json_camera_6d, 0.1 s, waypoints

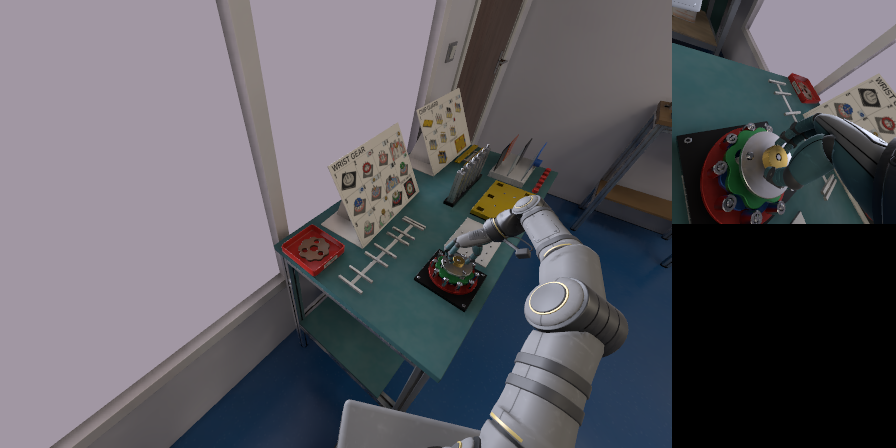R 350 102 756, 0 73 68, -97 -16 17, 28, tips 13 19 104, 20 59 106, 5 60 105. Base. Camera 1481, 0 -73 -68
{"arm": {"position": [0.350, 0.102, 0.756], "rotation": [-0.230, 0.664, -0.712, -0.973, -0.159, 0.166], "gripper": 0.028, "thumb": [0.013, 0.019, 0.104], "index": [0.020, 0.059, 0.106], "middle": [0.005, 0.060, 0.105]}, "base": [0.000, 0.000, 0.000]}

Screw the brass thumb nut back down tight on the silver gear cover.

{"arm": {"position": [0.351, 0.102, 0.757], "rotation": [-0.483, 0.597, -0.641, -0.876, -0.331, 0.351], "gripper": 0.012, "thumb": [0.013, 0.027, 0.103], "index": [0.020, 0.054, 0.104], "middle": [0.005, 0.056, 0.104]}, "base": [0.000, 0.001, -0.001]}
